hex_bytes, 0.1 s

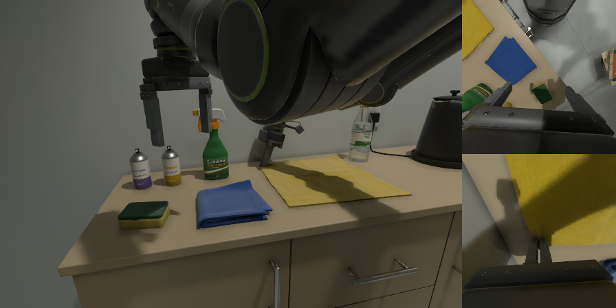R 108 269 769, -28 96 -4, 15 0 -99, 4. L -87 76 405, 0 100 0, -56 0 -83, 110. Camera 286, -1 29 96, 100 4 0

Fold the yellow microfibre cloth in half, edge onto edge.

7E685B79B852818806F337FB7FD803800800800000
